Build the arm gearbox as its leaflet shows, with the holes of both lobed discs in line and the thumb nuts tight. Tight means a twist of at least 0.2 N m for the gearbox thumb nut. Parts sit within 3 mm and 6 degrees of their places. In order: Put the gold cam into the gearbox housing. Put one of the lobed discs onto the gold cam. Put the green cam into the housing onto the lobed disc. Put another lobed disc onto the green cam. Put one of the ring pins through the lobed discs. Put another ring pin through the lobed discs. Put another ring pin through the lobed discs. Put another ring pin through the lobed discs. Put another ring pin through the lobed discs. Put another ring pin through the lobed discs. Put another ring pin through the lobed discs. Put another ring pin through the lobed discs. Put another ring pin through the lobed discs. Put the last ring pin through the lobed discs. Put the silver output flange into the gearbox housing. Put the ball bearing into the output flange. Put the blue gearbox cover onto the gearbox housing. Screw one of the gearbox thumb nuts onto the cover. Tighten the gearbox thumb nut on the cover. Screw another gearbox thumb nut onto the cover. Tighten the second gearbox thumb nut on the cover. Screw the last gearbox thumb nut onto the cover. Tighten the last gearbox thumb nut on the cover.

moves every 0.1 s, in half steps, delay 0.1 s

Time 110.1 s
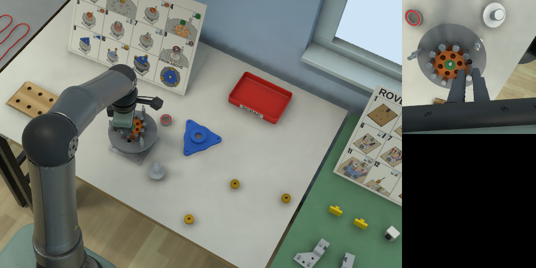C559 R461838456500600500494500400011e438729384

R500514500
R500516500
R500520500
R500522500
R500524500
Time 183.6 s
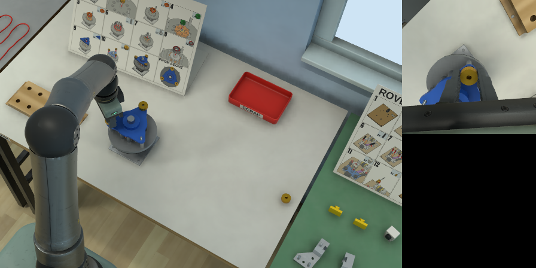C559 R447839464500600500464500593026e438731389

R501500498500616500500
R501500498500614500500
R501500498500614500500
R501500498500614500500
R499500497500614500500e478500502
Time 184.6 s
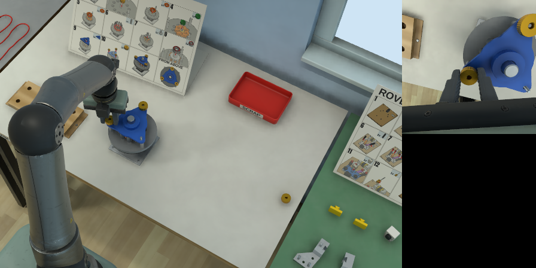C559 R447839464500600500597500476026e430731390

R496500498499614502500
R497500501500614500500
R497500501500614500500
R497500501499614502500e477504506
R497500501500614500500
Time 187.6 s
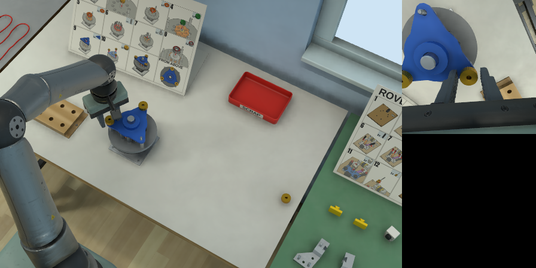C559 R447840464500600500420500440035e410736395

R500500500500386500500
R500500500500386500500
R499500502500386500500
R501500498500388500500
R500500500500388500500
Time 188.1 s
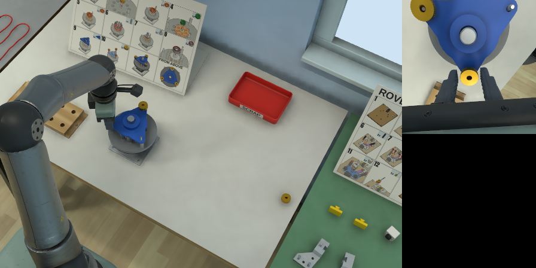C559 R447840464500600500518500402035e420733393

R500500500500386500500
R500500500500386500500
R500500500500386500500
R500500500500386500500e512500499
R500500500498386499500
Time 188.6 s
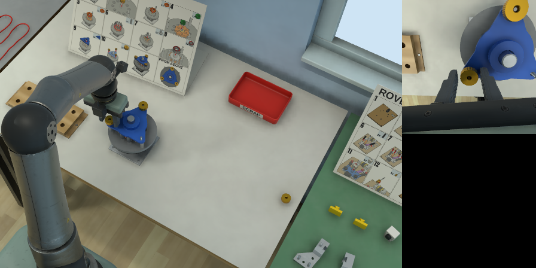C559 R447840464500600501595500470035e426731391

R500500500498386499500
R500500500500386500500
R500500500500386500500
R500500500500388500500
R500500500500386500500
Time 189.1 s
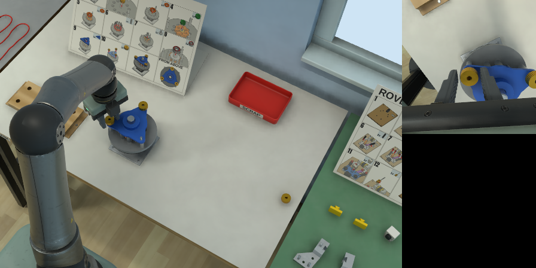C559 R447840464500600500570500571035e430731391

R500498500500386500500
R500500500500386500500
R500500500500386500500
R500500500500386500500e507500499
R500500500500386500500
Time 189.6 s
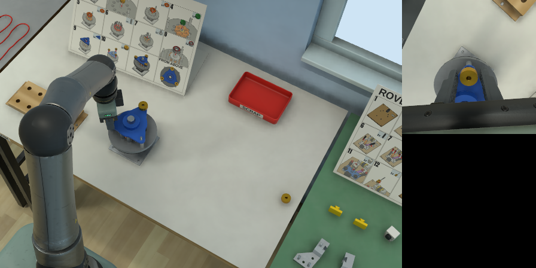C559 R447840464500600500469500595035e435731390

R500500500500386500500
R500500500500386500500
R500500500500408500500
R500500500500454500500
hold
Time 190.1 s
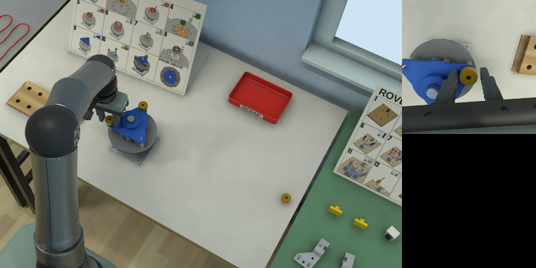C559 R447840464500600500405500530035e438731389

hold
hold
R500500500500500500466
hold
hold
hold
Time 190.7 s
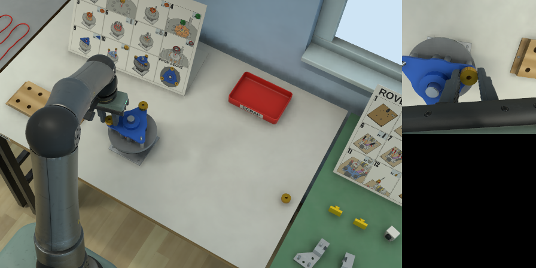C559 R447840464500600500404500528026e438731389

R500500500500522500500
R500500500500568500500
R500500500500602500500
R500500500500612500500
R500500500500614500500e480500503
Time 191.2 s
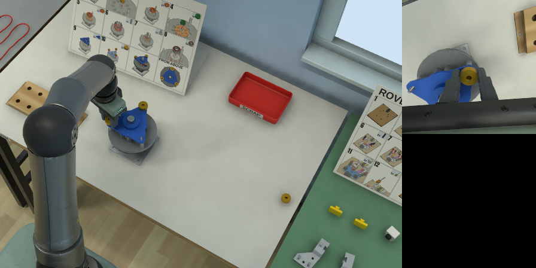C559 R447840464500600500434500575026e437731390

R500500500500614500500
R500500500500614500500
R500500500500614500500
R500500500500614500500
R500500500500614500500
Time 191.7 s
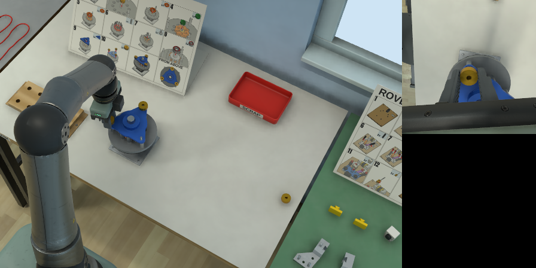C559 R447840464500600500536500593026e432731390

R500500500500614500500
R499500502500614500500
R499500502500614500500e478502504
R500500500500614500500
R500500500500614500500
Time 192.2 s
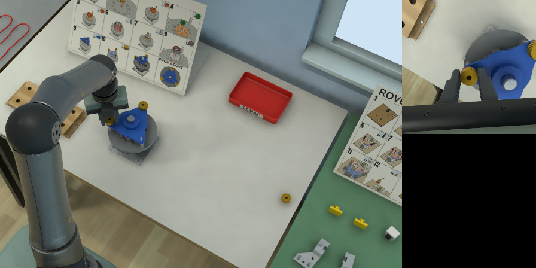C559 R447840464500600500599500511026e428731391

R500500500500614500500
R500500500500614500500
R500500500500614500500
R500500500500614500500
R500500500500614500500e472506506
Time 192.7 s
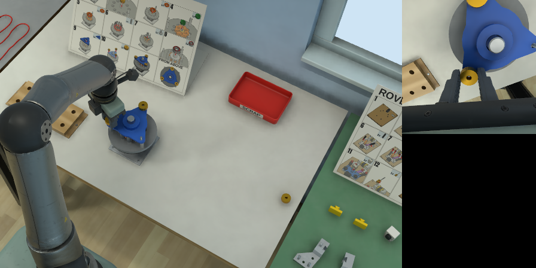C559 R447840464500600500555500417026e424732392

R500500500500614500500
R500500500500614500500
R500500500500614500500
R500500500500614500500
R500500500500614500500
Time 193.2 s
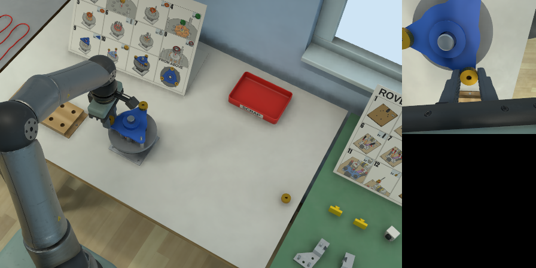C559 R447840464500600500452500413026e417734393

R500500500500614500500e460514513
R500502500500614500500
R500502500500614500500
R500502500500614500500
R500502500498614499500e438536524
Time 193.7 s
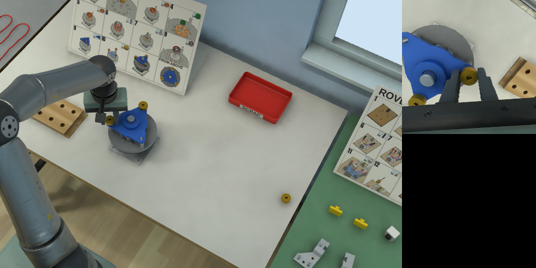C559 R447840464500600500400500503026e406737396

R500502500500592500500e425548531
R500500500500546500500
hold
hold
R500500500500500500510
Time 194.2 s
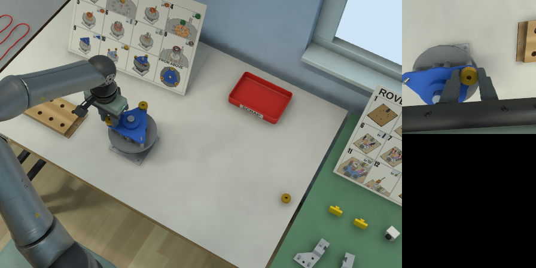C559 R447840464500600500416500554026e394744401

R500500500500500500508
R500500500500494500500e494504503
R500500500500456500500e495504502
R500502500500412500500
R500502500500390500500
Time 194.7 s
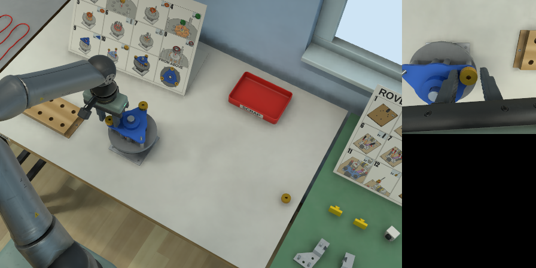C559 R447840464500600500405500533034e393745401

R501498498500386500500
R500498500500386500500
R500500500500386500500
R500500500500386500500
R498500499500386500500
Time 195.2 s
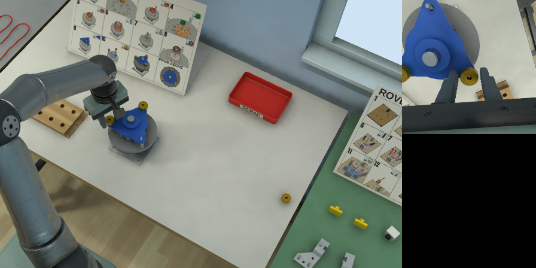C559 R447840464500600500427500431034e407737396

R500500500500386500500
R500500500500386500500
R500498500500386500500
R500500500500388500500
R500500500500388500500
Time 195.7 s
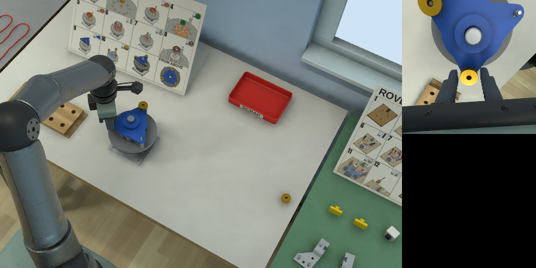C559 R447840464500600500528500404034e418733393

R500500500500386500500e520496497
R500500500500386500500
R500500500500386500500
R502500501500386500500
R500500500500386500500
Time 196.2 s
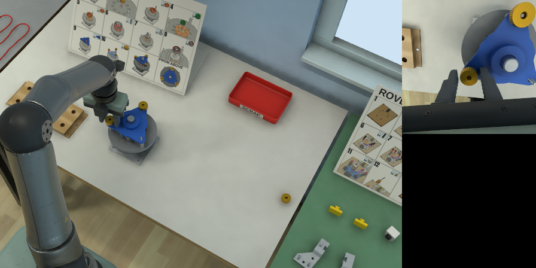C559 R447840464500600500598500481034e424732392

R500500500500386500500
R500500500500386500500
R500500500500386500500e510500498
R500500500500386500500
R498500499500386500500
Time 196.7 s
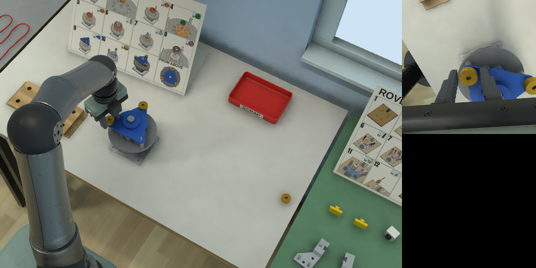C559 R447840464500600500562500578034e429731391

R500500500500386500500
R500500500501386498500
R500500500500386500500
R500500500500386500500
R500500500500386500500
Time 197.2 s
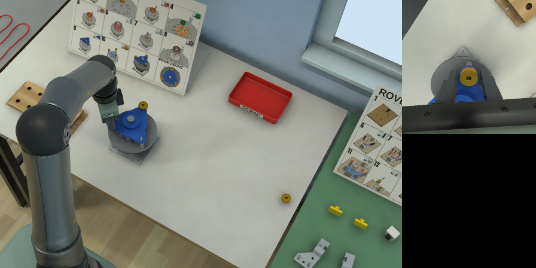C559 R447840464500600500459500591034e433731390

R500498500500386500500e508498497
R500500500500392500500
R500500500500430500500
R503500499500476500500
R500500500
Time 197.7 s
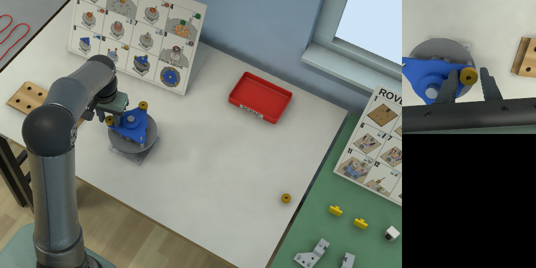C559 R447840464500600500404500529034e436731390

hold
R500500500500500500466
hold
hold
hold
R500500500500506500500
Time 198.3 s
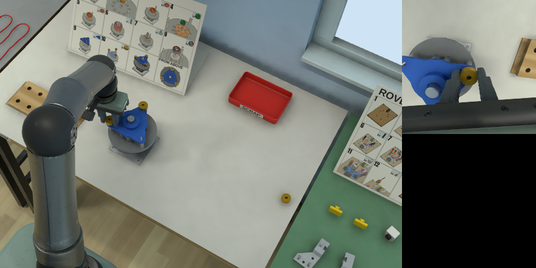C559 R447840464500600500404500528026e436731390

R500500500500544500500
R500500500500588500500
R500500500500610500500
R500500500500614500500
R500500500500614500500
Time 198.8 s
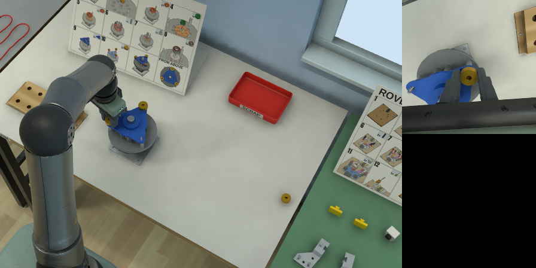C559 R447840464500600500434500575025e435731390

R500500500500614500500e480502503
R500500500500614500500
R500500500500614500500
R500500500500614500500
R500500500500614500500
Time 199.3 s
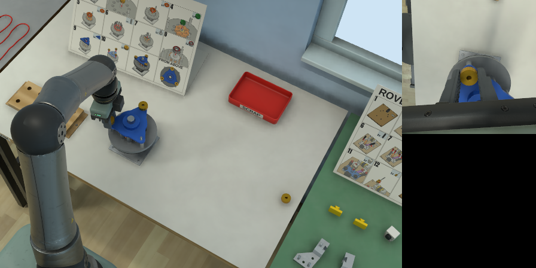C559 R447840464500600500536500593025e430731391

R500500500500614500500
R500500500500614500500e478502504
R500500500500614500500
R500500500500614500500
R500500500500614500500
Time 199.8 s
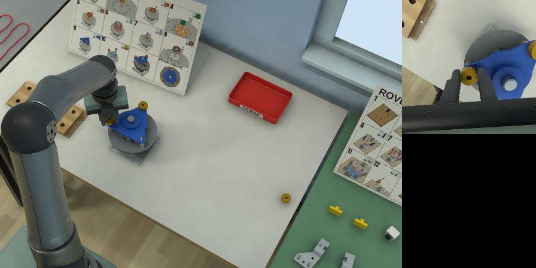C559 R447840464500600500599500511025e426732392

R500500500500614500500
R500500500500614500500
R500500500500614500500e471506507
R500500500500614500500
R500500500500614500500
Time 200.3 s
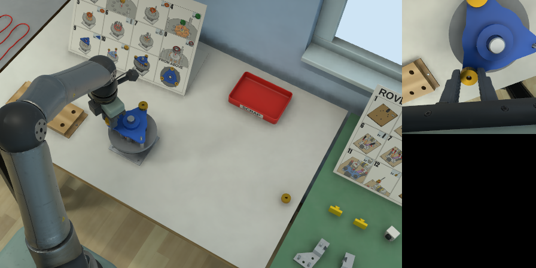C559 R447840464500600500555500417025e420733393

R500500500500614500500
R500500500500614500500
R500500500500614500500e462514512
R500500500500614500500
R500500500500614500500
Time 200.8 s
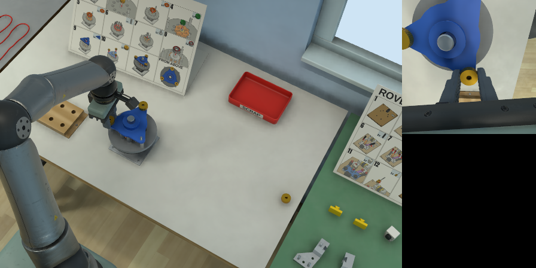C559 R447840464500600500451500413025e412735395

R500500500500614500500
R500500500500614500500
R500500500500614500500e449530520
R500500500500614500500
R500502500500608500500e442542524
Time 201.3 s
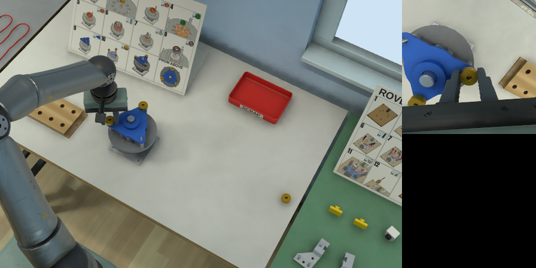C559 R447840464500600500400500503026e399741399

R500500500500570500500
hold
hold
hold
R500500500500500500510
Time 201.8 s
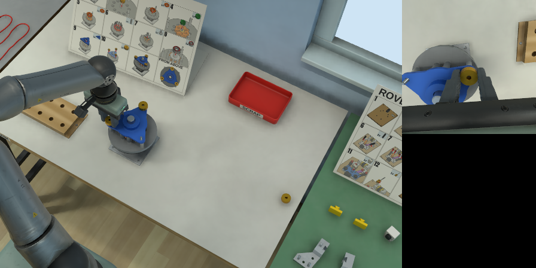C559 R447840464500600501416500554025e391747402

R500500500500500500509
hold
hold
R500500500498478499500
R500500500498432499500
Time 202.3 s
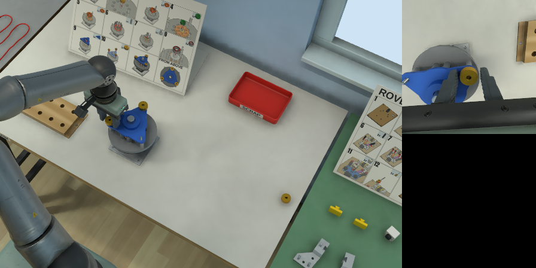C559 R447840464500600501416500554034e391747402

R500500500500398500500
R501500498500388500500e546468481
R500500500500386500500
R500500500500386500500
R500498500499386502500
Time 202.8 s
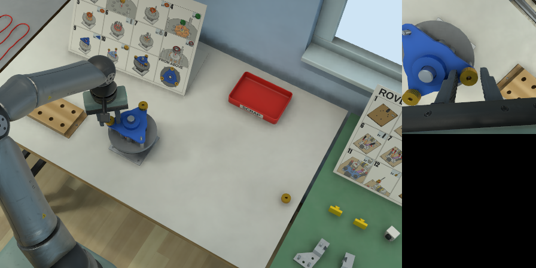C559 R447840464500600500405500468034e402739398

R500498500499386502500
R500500500500388500500e535486489
R500500500502388501500
R498500499500386500500
R502500501500386500500
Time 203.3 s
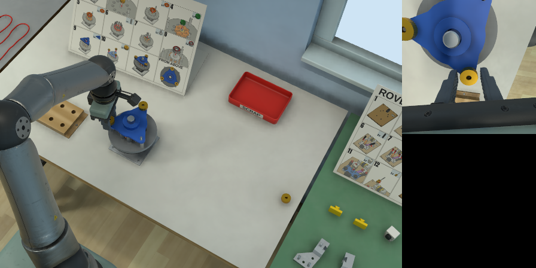C559 R447840464500600500484500401034e414734394

R499500502500386500500
R500500500500386500500
R501500498500386500500e518496496
R500500500500386500500
R499500502500388500500
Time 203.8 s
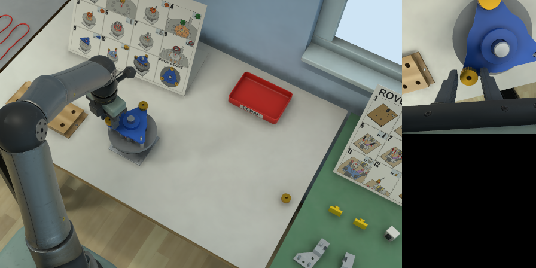C559 R447840464500600500581500441034e422732392

R500500500500386500500
R500500500500386500500
R500500500500386500500
R500500500500386500500
R500500500500386500500
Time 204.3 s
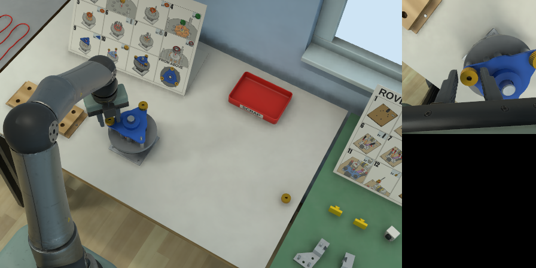C559 R447840464500600500590500544034e428731391

R500500500500386500500e508500497
R500500500500386500500
R498500499500386500500
R503500499500386500500
R500500500500388500500
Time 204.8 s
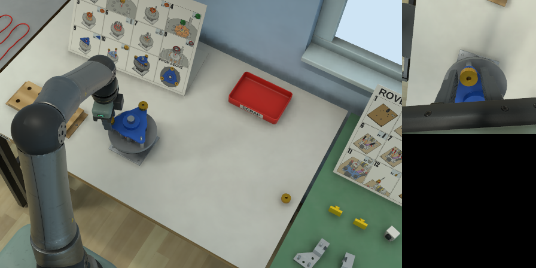C559 R447840464500600500502500600034e431731391

R500500500500386500500
R500500500502386501500
R500500500502386501500
R500498500500408500500
R500500500500454500500
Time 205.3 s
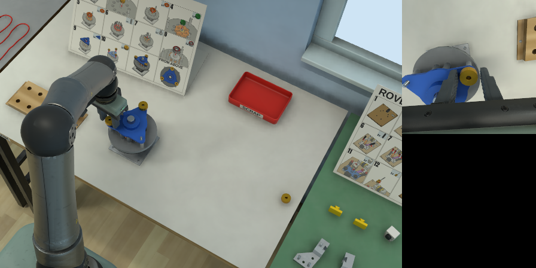C559 R447840464500600500412500548034e436731390

R500500500500488500500
hold
R500500500
R500500500500502500466
hold
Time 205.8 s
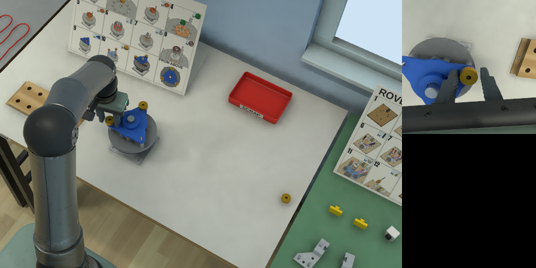C559 R447840464500600500404500528034e437731390

hold
hold
R500500500500522500500e490498502
R500500500500568500500
R500500500500600500500
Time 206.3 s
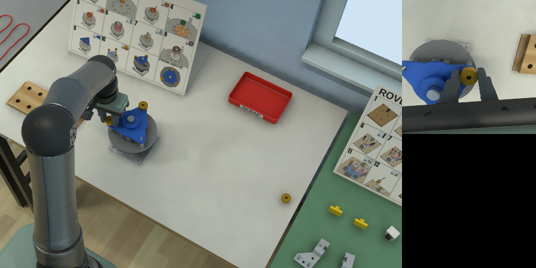C559 R447840464500600500409500542026e436731390

R500500500500612500500
R500500500500614500500
R500500500500614500500
R500500500500614500500
R500500500500614500500e480502503
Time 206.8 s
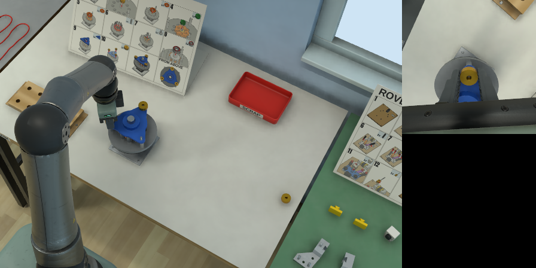C559 R447840464500600500493500600026e433731390

R500500500500614500500
R500500500500614500500
R499500502500614500500
R499500502500614500500
R499500502500614500500
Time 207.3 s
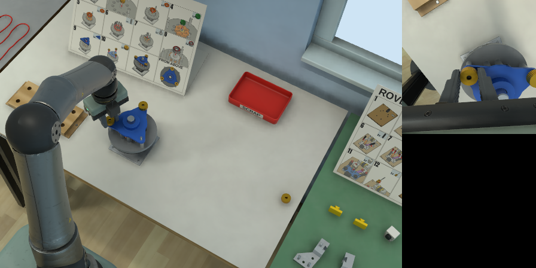C559 R447840464500600500586500552026e428731391

R500500500500614500500e477504506
R500500500500614500500
R499500502500614500500
R499500502500614500500
R500500500500614500500
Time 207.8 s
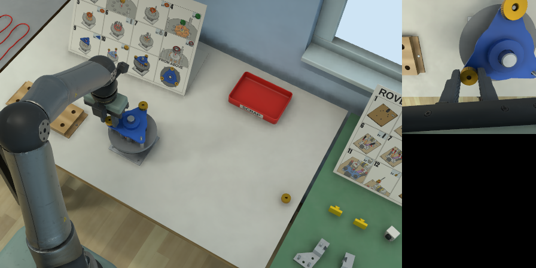C559 R447840464500600500585500448026e423732392

R500500500500614500500e471506507
R500500500500614500500
R500500500500614500500
R500500500500614500500
R500500500500614500500e463514510
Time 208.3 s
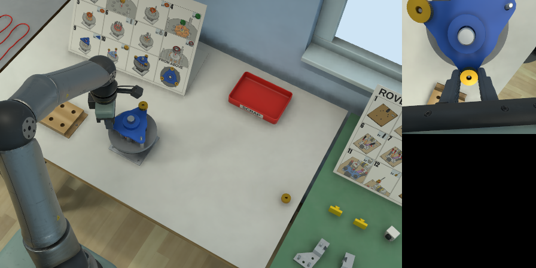C559 R447840464500600500493500400026e416734394

R500500500500614500500
R500500500500614500500
R500500500500614500500
R500500500500614500500e450524517
R500500500500614500500
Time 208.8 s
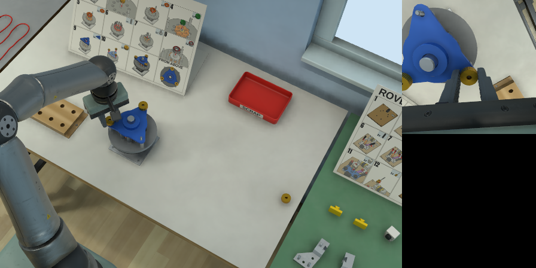C559 R447840464500600500408500460026e405738397

R500502500498616499500
R500502500498616499500
R500502500500592500500e448540522
R498502499500548500500
hold
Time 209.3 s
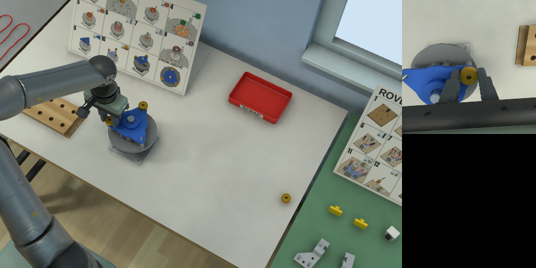C559 R447840464500600500414500551027e391747402

R498502499500502500500
hold
R498502499500500500514
hold
hold
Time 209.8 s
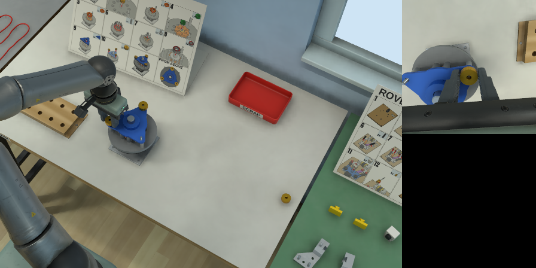C559 R447840464500600500416500554040e390748403

hold
R502492501
R502478501e496500495
R509460496500496500500e488504496
R521448491500490500500e499496493
